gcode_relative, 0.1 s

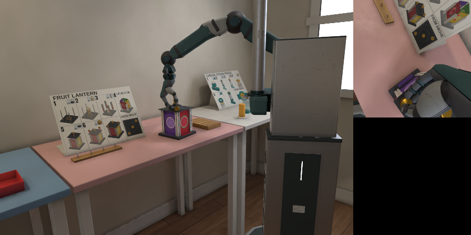R 48 569 176, -15 -58 -80, 20 77 -60, 12, tips 15 34 123, 21 59 125, 4 63 125. Base. Camera -1225 225 437, 94 25 -24, 25 -97 -4

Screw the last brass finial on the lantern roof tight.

G91 G1 X-1.1 Y-0.5 Z1.4 A0.1 B0.0 C6.0 S13.1
M100 (thumb) 0.0 -4.2 0.5
M100 (index) 0.3 4.3 0.6
M100 (middle) 0.6 3.4 0.1
